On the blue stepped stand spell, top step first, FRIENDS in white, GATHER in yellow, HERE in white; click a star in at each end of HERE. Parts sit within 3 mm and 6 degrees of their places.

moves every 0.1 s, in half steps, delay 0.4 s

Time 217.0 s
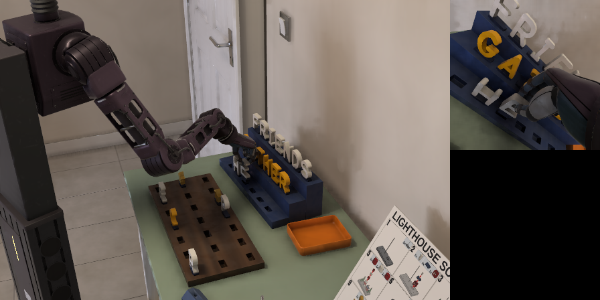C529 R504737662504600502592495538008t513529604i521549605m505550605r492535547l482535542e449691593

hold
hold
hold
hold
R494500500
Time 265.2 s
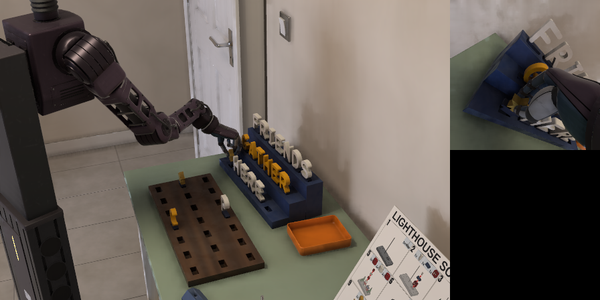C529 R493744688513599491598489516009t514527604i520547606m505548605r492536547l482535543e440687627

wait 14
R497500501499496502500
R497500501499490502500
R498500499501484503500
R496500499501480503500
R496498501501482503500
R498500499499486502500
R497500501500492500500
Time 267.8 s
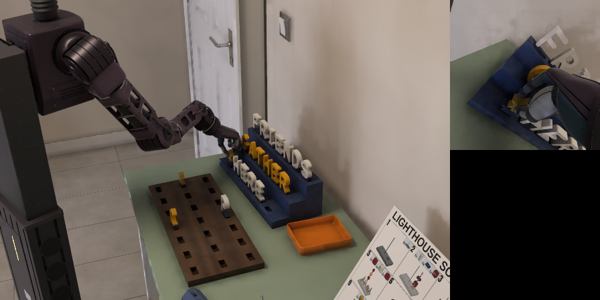C529 R493744689512599493594491533009t513527604i520547606m505549605r492536547l482535543e441689622

R501502498
R501504498
R498504499
R497504501
R497504501
R498506499
R498506499
R498508499
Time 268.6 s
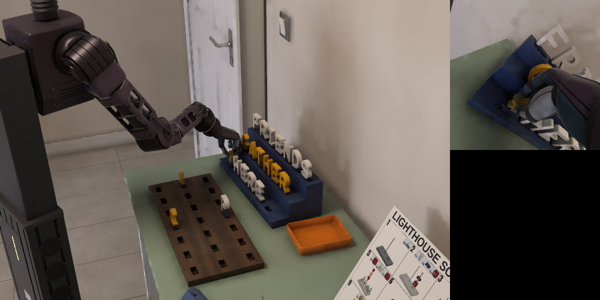C529 R493745688512599493594491533009t513527604i520547606m505549605r492536547l482535543e441689621

R498508499
R498510499
R498508499
R498506499
R498498499
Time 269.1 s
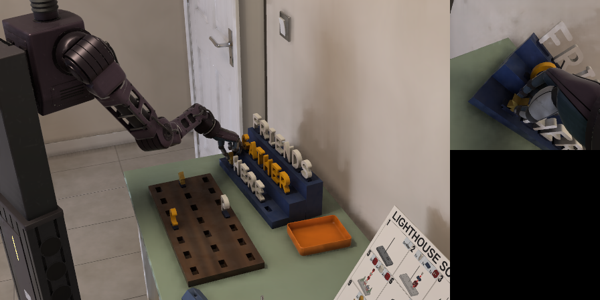C529 R493746688512599493594491533009t513527604i520547606m505549605r492536547l482535543e441689622

R498498499
hold
Rt501519494i497487495
hold
hold
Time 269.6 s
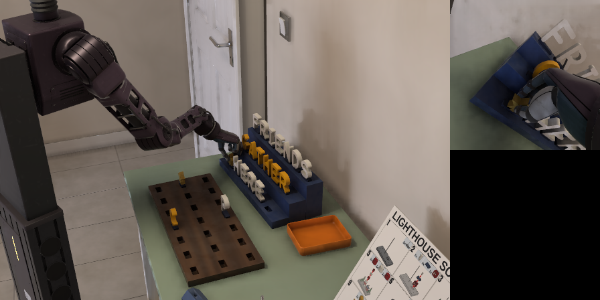C529 R493748688512599494594491533009t513527604i520547606m505549605r492536547l482535543e441689622

hold
hold
R498498499
hold
hold
R498496499
hold
R498498499
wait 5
Rt502518494i497488495m500493497
Rt501509498i498494498m500497499
Rt500499500i500501500m500501500
Rt500498500i500502500m499502500
Rt500496500i500504500m500504500
Rt500493500i501512500m500508500r500500501l500499502
Rt500494499i500509499m500506499r500499503l500498503
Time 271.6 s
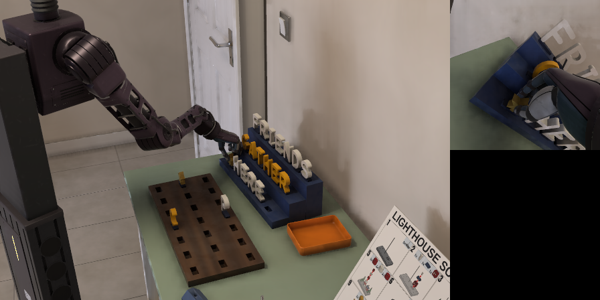C529 R493747688512599493594491533010t513526605i520548606m506549606r492536547l482535543e441689622

Rt500498499i500506499r500498506l501498505
Rt500501499i499500499m500504500l500499502
Rt500502500m500504501l500500501
Rm500505501r500500502l500500501
Rr500500502
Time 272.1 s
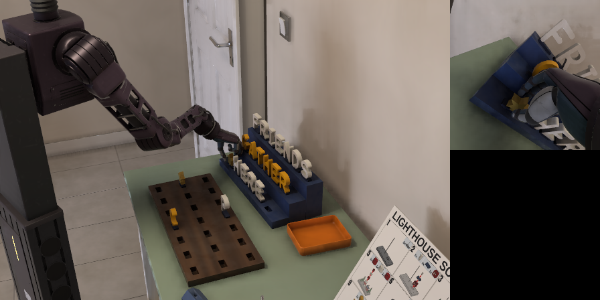C529 R493747688512599493594491533023t513520605i521557606m505554605r492535548l482534544e441689622

Rm500506501
Rm500506502r500500502l500500501
Rm500506502l500500501
Rm500506502l500500502
R502492501m500506501
R502482501
R501468503m501506501
R499456502
R496450501m500499500
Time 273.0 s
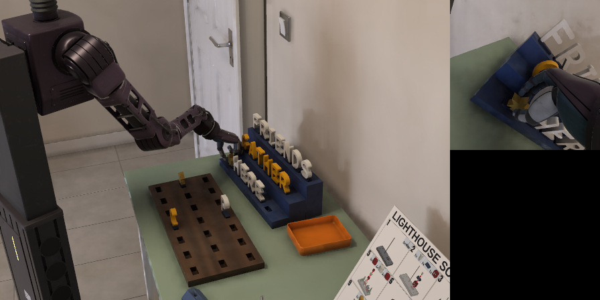C529 R493747688512599493594491533023t513521604i520557605m505556605r492534555l482533549e441689622

R492450498m500496499
R485454493501500503500m500495499
R475464486503500503500
R462476475505500504500
R448486467508500502500
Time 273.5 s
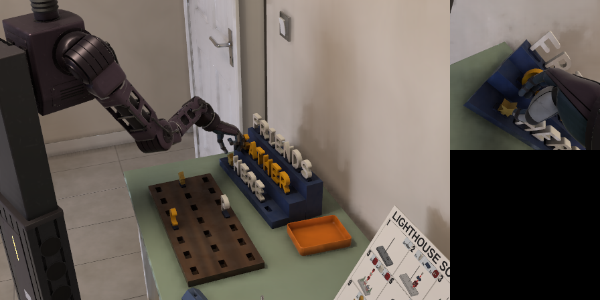C529 R493739688512599494594491533026t513521604i520557605m506562606r492534555l482533550e441690620

R433494460509500505500
R424500455511500506500e460526435
R420502454512500508500
R416504453514500509500
R422504454512500508500
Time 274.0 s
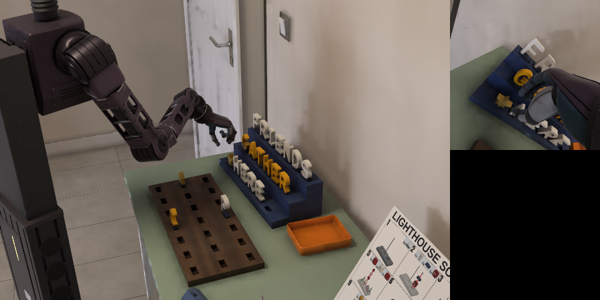C529 R485730683510599498594491532024t513521604i520557605m506557605r492534555l482533550e437694612

R432506457511500506500
R443512463509500505500
R451518470507500504500e471500453
R463528478
R475536486502500501500
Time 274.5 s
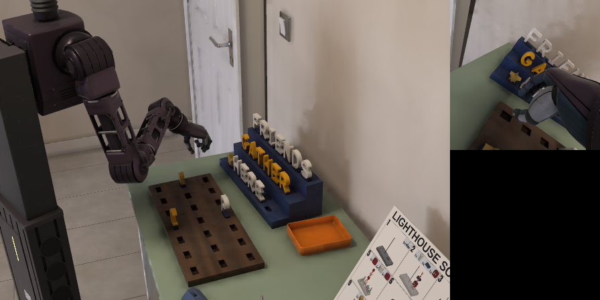C529 R465731671504600509595494532024t513521604i520557605m506557605r492534555l482533550e425699595

R487544494
R496548499
R498546499
R498540499
R498532499
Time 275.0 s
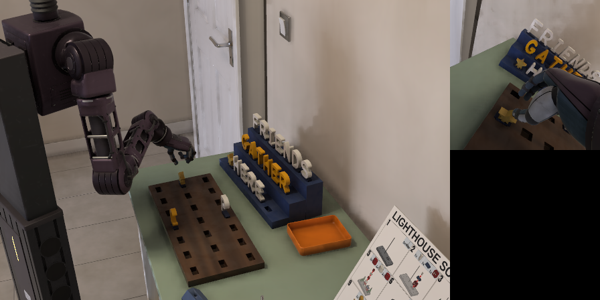C529 R453736664501599515595494531024t513521604i520557605m506557605r492534555l482533550e417700584

R499524502
R499514502
R499504502
hold
hold
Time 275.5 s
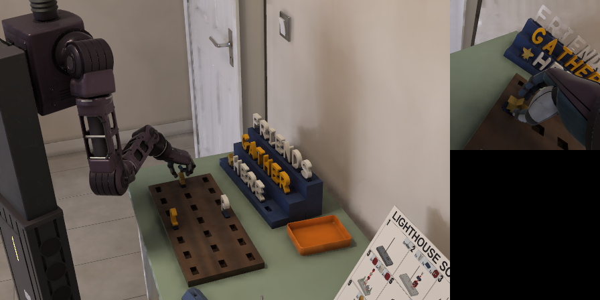C529 R453746663501599515595494531024t513521604i520557605m506557605r492534555l482533550e415700583

Rt500504500i500495500m500495500
hold
Rt500504500i500495500m500495500
Rt500504500i500495500m500495500
Rt500504500i500495500m500495500
Rt500504500i500495500m500495500
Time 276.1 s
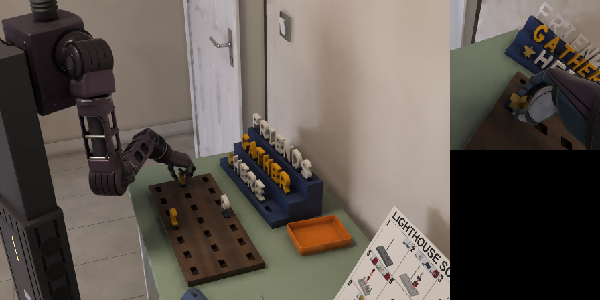C529 R453749663501599515595494531020t513523604i520555605m506555605r492534555l482533550e415700583

Rt500501500i500499500m499499500
Rt500509497i499497498m499497498r500500499l501500499
Rt501516494i498494497m499494496r500500497l501500498
Rt502519493i498492497m500492496
Rt502517494i499491497l500500498
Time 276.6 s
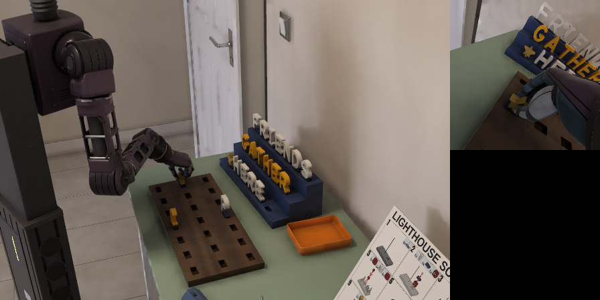C529 R453749663501599515595494531011t513526605i520549606m506549606r492534555l482533550e415700583

Rm499491496r500500498l500500498
R499496502m499491496r500500498
R499490502r500500498l500500498
R500480500
R500470500r500500498l500501498
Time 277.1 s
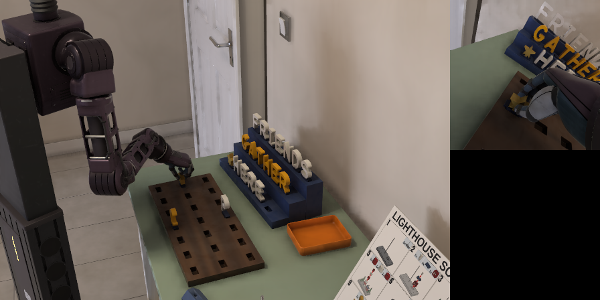C529 R453749663501599515595494531009t513528604i520549605m506549605r492534553l482533548e415700583

R497456501e508498496
R497446503
R497438501r500501498l500501498
R503436499
R510444495
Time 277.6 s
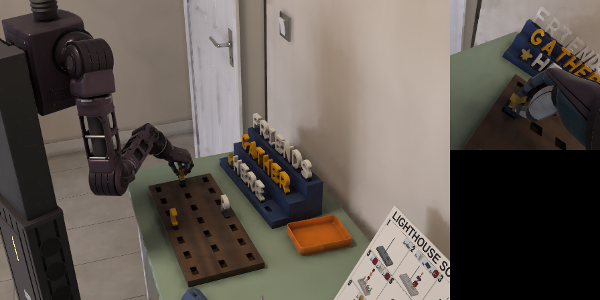C529 R453744663501599515595495531009t513528604i520549605m506549605r492534550l482534545e415700583

R523454488500498500500
R538470479r500501499e506500494
R553482471e501500490
R564494464499498502500e502498486
R575500456500498500500
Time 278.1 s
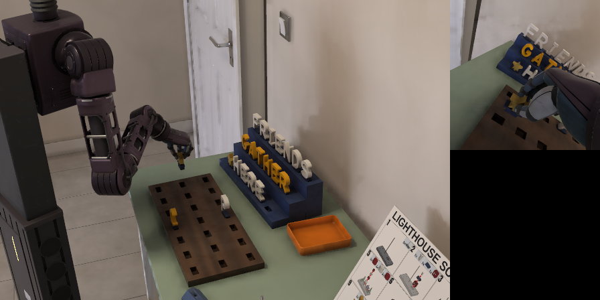C529 R454728662501599515595494532009t513528604i520549605m506549605r492534548l482535543e417699583

R580502452
R583500451501498498500
R585500451
R585500449498498499500
R583500449498498499500
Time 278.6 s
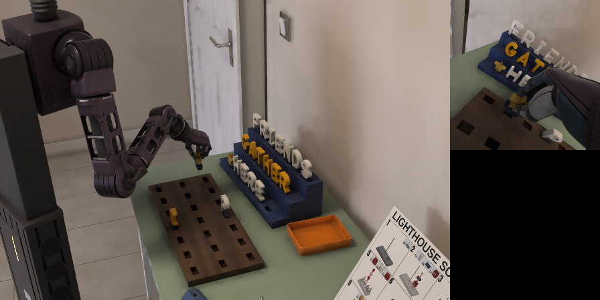C529 R470725653500599515594495533009t513528604i520549605m506549605r492535547l482535543e420699579

R583498451500498500500
R580498452500498500500
R580498454501498498500
R574498458501498498500
R569500461500498500500
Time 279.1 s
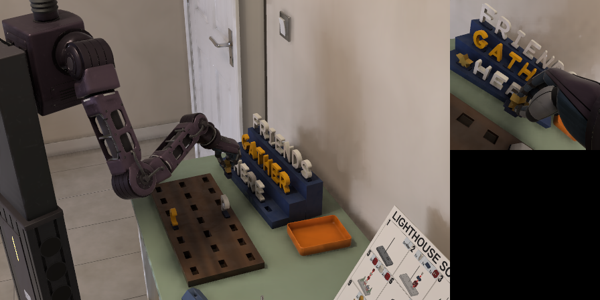C529 R493726639500599515593495535009t513528604i520549605m506549605r492535547l482535543e433693569

R558506468
R549516471
R534530479
R521544486
R508548494499498497500
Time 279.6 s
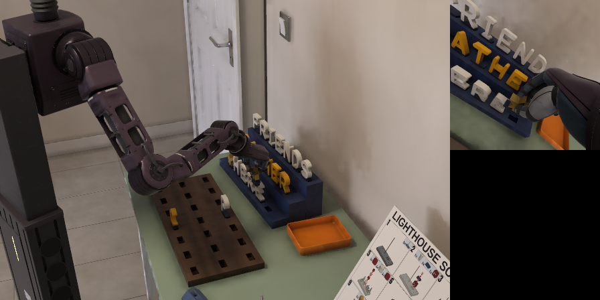C529 R512726627499599515593495537009t513528604i520549605m506549605r492535547l482535543e445686562

R502546501
R499542502
R500534500500500500500
R498524499
R496518501
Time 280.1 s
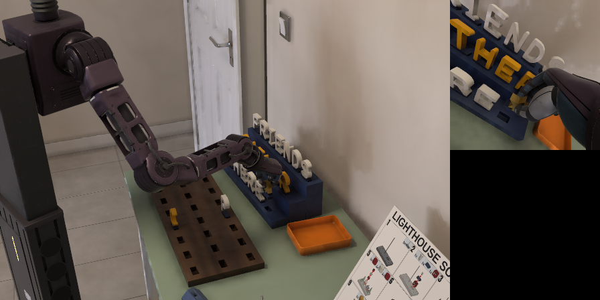C529 R520735623500599515592495538009t513528604i520549605m506549605r492535547l482535543e448684563

hold
R497502501
hold
hold
hold
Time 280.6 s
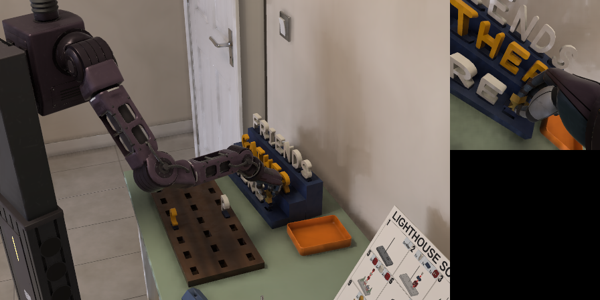C529 R519743623499599515592495538009t513528604i520549605m506549605r492535547l482535543e448686566

R500504500
R502506501499500502500
R500508500
R500506500
R498506499
R497504501
R497506501
R497508501i498491497r499501500
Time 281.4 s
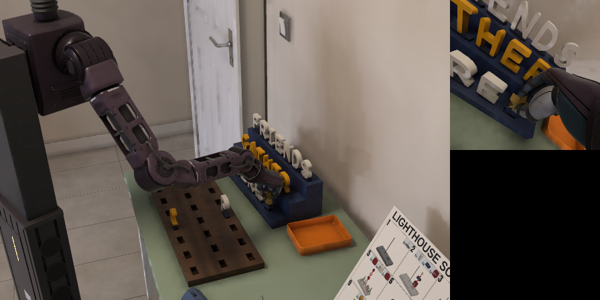C529 R520744623499599515592496538009t513528604i520549605m506549605r492535547l482535543e448686567

R499508502
R499508502
R499508502
R497508501
R497506501
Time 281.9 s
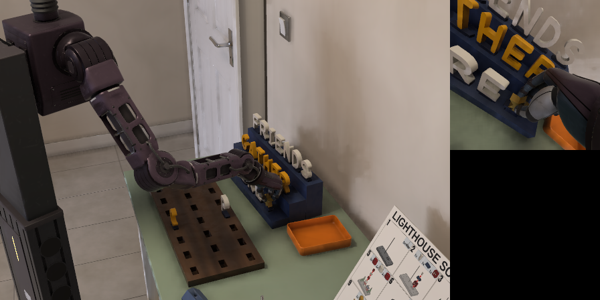C529 R520746623499599515592496538009t513528604i520549605m506549605r492535547l482535543e448686568

R499498502
hold
R499498502
hold
hold
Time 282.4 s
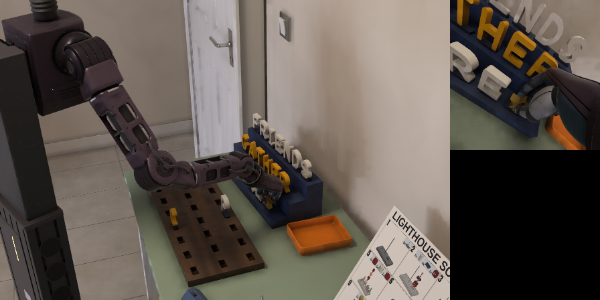C529 R520748623499599515592495538009t513528604i520549605m505549605r491536547l482535543e448687569

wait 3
R497496501
Rm499493497
hold
R497494501
hold
R497498501
hold
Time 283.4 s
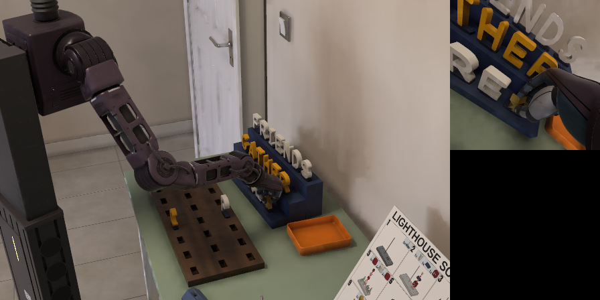C529 R520747623499599515592496538009t513527604i520549605m505549605r491536547l482535543e448687568

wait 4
R498498499t502514495i498492497m500494497
Rt501505499i499497499m500497499
Rt500499500i500501500m500501500
Rt500497500i500503500m500503500
Rt500495500i500505500m500505500
Rt500494500i500508500m500508500r500500502l500499501
Rt500497500i500506500m500509500r500499503l500498505
Ri500503500m500509500r501497504l500499503
Rm500509500r500498505l500499502
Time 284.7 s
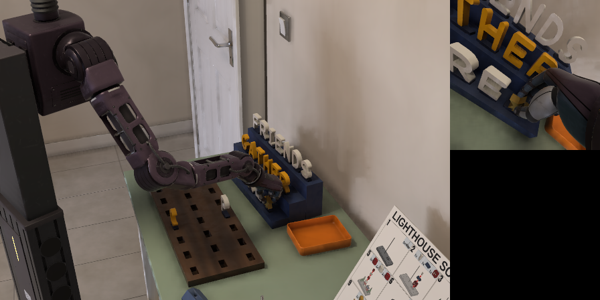C529 R520747623499599515592496538012t513526605i520551606m505550606r491536547l482535543e448687568

Rr500500503l501499502
Rm501509501r500500503l501499503
Rm501509502
Rm501510502r500500502
Rl500500501
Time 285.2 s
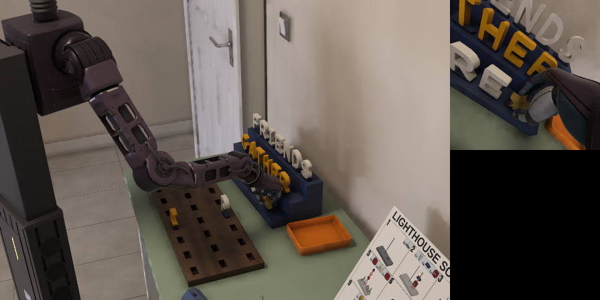C529 R519747623499599515592496538022t513521604i520557605m505554604r492534551l481533546e447687568

Rm500510502r500500501
R505498506m500511503
R505492506
R506484506
R507474504
R505466504
R503460503
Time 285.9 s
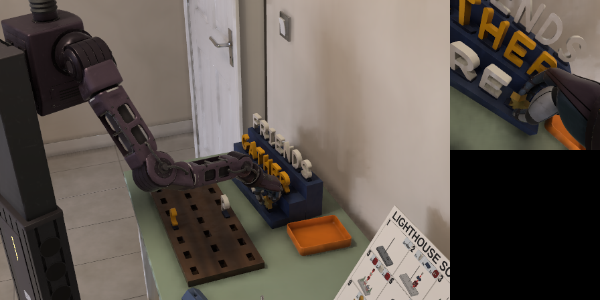C529 R519747622499599515592495538022t513522604i520557605m505556604r492534555l482532549e447687568

R499454504m500496499
R497450503m500493499
R497448501m500492499
R495452496
R492454493
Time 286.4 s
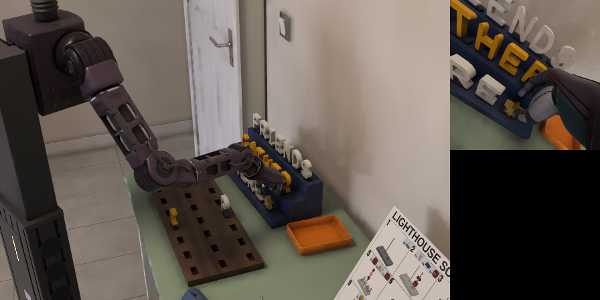C529 R520741623499599515592495538027t513522604i520557605m506565607r492534555l482532549e448685566

R489458488
R486462483
R483464476
R484466472
R490478480
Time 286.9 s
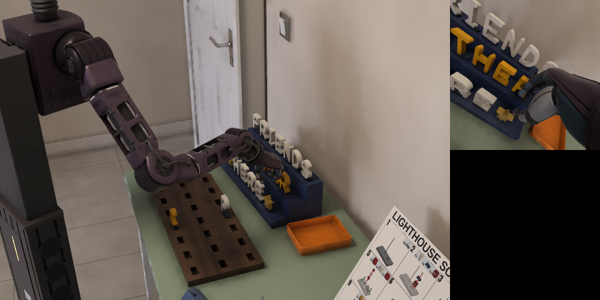C529 R519729623499599515592495538023t513522604i520557605m505557606r492534555l482532549e449682561

R495492494
hold
hold
hold
R489484482t500495500i500505500m500505500
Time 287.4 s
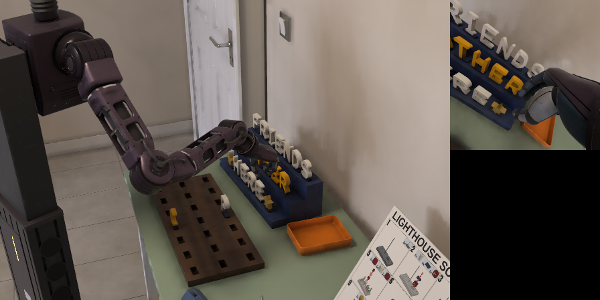C529 R516719616499599515592495538023t513522604i520557605m505557606r492534555l482532549e448678553

R479470462t500483500i500516500m500517500
R473464447t500473500i500527500m500527500
R473466441t500475499i500525499m500527499
R474468437t500482498
R472470435t500491498i500507498
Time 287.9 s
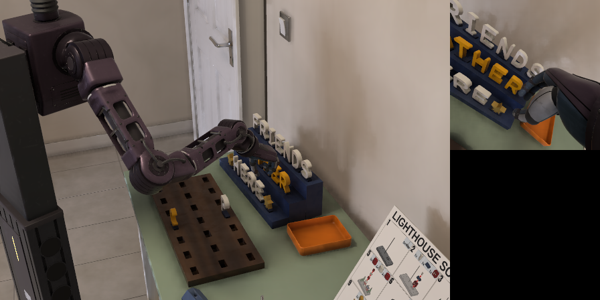C529 R515718615499599515592496538024t513521604i520558605m506558606r492534555l482532550e447677551

R472476437
R474480443
R480486456i500501500
R486492470
R494496486
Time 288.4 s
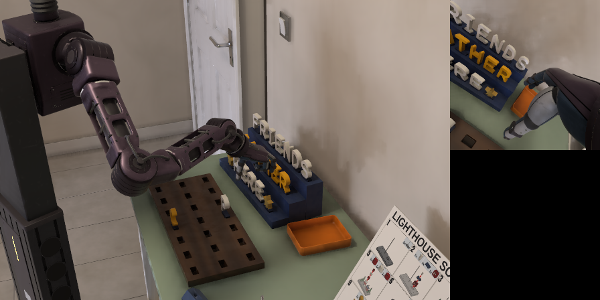C529 R508710599499599515592495538081t513491604i520587605m506589605r492534555l482532549e439668537

hold
hold
hold
hold
R499500504
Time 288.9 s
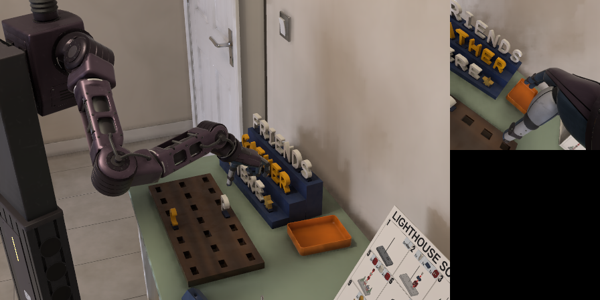C529 R504706588499599515592495538081t512490603i520589604m506589605r492534555l482532549e431663530

R499502504
R499502504
hold
hold
hold
hold
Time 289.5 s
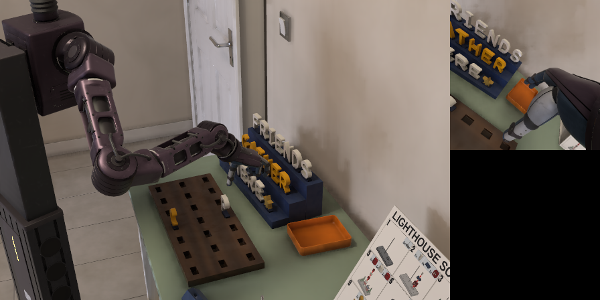C529 R504707589499599515592496538081t512490603i520589604m506589605r492534555l482532549e431663530

hold
hold
hold
hold
hold
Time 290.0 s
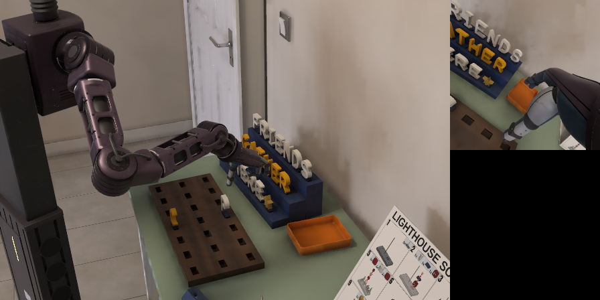C529 R504707589499599515592496538081t512490603i520589604m506589605r492534555l482532549e431663530

hold
hold
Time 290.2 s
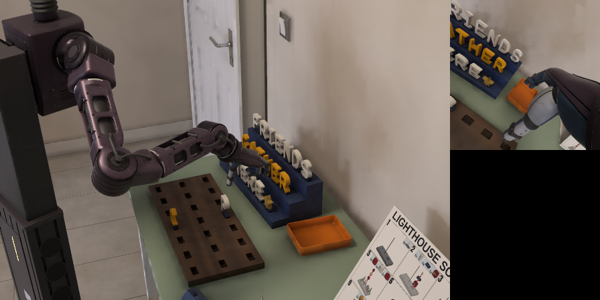C529 R504707589499599515592496538081t512490603i520589604m506589605r492534555l482532549e431663530

hold
hold
hold
hold
hold
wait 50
done
